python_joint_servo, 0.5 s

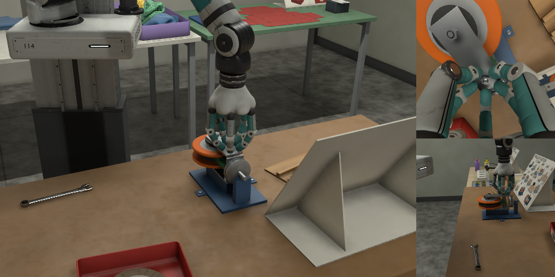R joints -54 46 93 0 41 25, 404 468 133, 0 0 -100, 88 48 0, 25, tips 0 -20 146, 19 -6 147, 12 16 147, -12 16 147, -19 -6 147. Torso joints 861. Camera 1439 381 664, -89 3 -45, 3 100 1
arm.servo_j([-0.935, 0.804, 1.619, 0.000, 0.713, 0.434])
arm.gripper.move(0.025)
arm.move_thumb(0.000, -0.020, 0.146)
arm.move_index(0.019, -0.006, 0.147)
arm.move_middle(0.012, 0.016, 0.147)
arm.move_ring(-0.012, 0.016, 0.147)
arm.move_little(-0.019, -0.006, 0.147)
torso.move(0.861)

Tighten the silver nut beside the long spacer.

arm.servo_j([-0.935, 0.804, 1.621, 0.000, 0.712, -0.634])
arm.move_thumb(0.000, -0.021, 0.146)
arm.move_ring(-0.012, 0.016, 0.146)
